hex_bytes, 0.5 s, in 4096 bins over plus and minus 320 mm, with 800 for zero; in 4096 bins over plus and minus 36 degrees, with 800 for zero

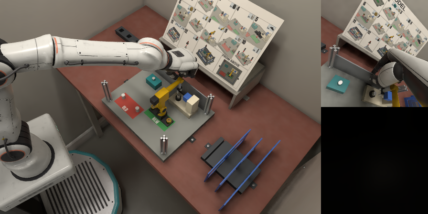R 77 838 673, 8 100 5, 78 -10 62, 0, tips 21 56 177, 23 79 178, 9 64 89, -14 60 80, -31 60 73. Base. Camera 956, 0 85 53, 100 0 0

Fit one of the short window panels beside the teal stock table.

80080D795800800800F977FF7D58017F68208007FA7F18568017F48378017E983E800800800
